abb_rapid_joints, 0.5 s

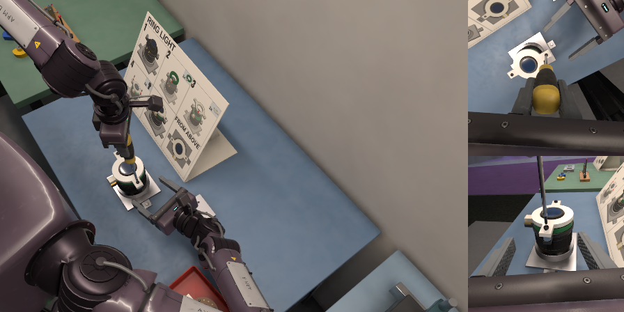R joints 63 69 -111 121 -1 29 -137, 322 -28 990, 1 98 -21, 100 -1 0, 84. L joints 133 21 -100 124 -71 36 147, 323 22 1159, 0 0 -100, -75 -66 0, 28. Torso joints 798. Base. Camera 73 -474 1937, 43 32 -85, 64 -77 4
T_ROB_R: MoveAbsJ [62.6,68.6,-110.8,121.4,-0.6,29.4,-136.6], vmax, fine, tool0;
T_ROB_R: g_MoveTo 84.4;
T_ROB_L: MoveAbsJ [133.3,20.8,-100.1,124.2,-70.8,36.3,147.1], vmax, fine, tool0;
T_ROB_L: g_MoveTo 28.4;
Set_torso [798.4];
Set_base [0.0,0.0,0.0];

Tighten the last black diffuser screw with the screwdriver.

T_ROB_R: MoveAbsJ [62.5,68.5,-110.8,121.3,-0.6,29.4,-136.7], vmax, fine, tool0;
T_ROB_L: MoveAbsJ [131.8,20.6,-100.1,124.8,-70.7,34.5,156.1], vmax, fine, tool0;
T_ROB_L: g_MoveTo 0.0;
Set_base [0.0,-0.1,0.0];
